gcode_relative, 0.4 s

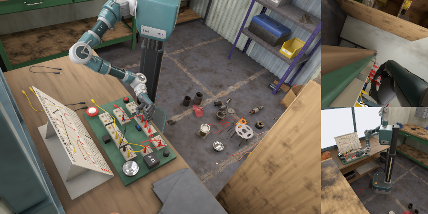R 470 73 844, 94 -13 -33, 14 99 -1, 1, tips 18 35 106, 19 55 108, 7 45 63, -10 43 56, -22 42 50. Base. Camera 1211 182 1791, -67 -3 -74, -19 97 14

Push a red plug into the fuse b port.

G91 G1 X-1.4 Y-1.3 Z-0.6 A0.0 B0.0 C0.0 S0.0
